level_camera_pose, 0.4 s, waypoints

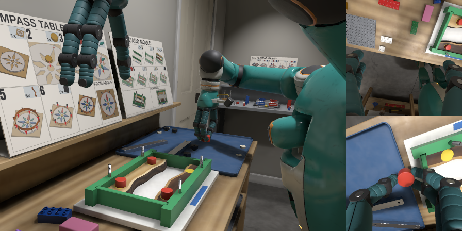R 118 229 880, 0 100 0, -60 0 -80, 18, tips 0 -17 145, 12 19 146, -12 17 146. L -93 19 393, 0 100 0, 20 0 98, 126, tips 0 75 145, 12 -74 147, -12 -74 147. Base. Camera 1218, 1 19 98, 100 -5 0
R530557470500600500440500420018t500500500i500500500m500500500 L477505348500600500520500598126t500500500i500500500m500500500 B500500500

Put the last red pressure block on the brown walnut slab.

R519557452500600500441500419004t500514494i500489497m500488496
